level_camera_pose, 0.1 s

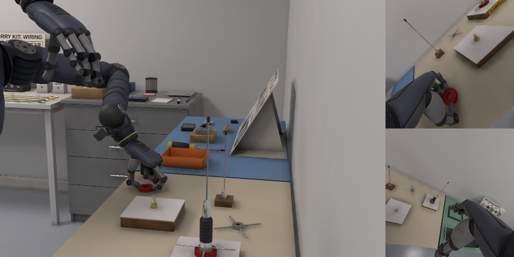R -221 102 836, 0 100 0, 89 0 -45, 96, tips 15 -12 123, 21 106 124, 4 106 125, -13 107 122, -28 104 102. L -121 449 1167, 0 100 0, -95 0 32, 22, tips 16 -21 106, 17 -73 108, 6 -44 65, -9 -41 58, -21 -40 52. Camera 450, 0 23 97, 100 -1 0
R445526459500600500589500455096t500500500i500500500m500500500r500500500l500500500 L470612542500600500405500532022t500500500i500500500m500500500r500500500l500500500

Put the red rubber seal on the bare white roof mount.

L470607540500600500405500532008t500495499i501506499m500499498r499499499
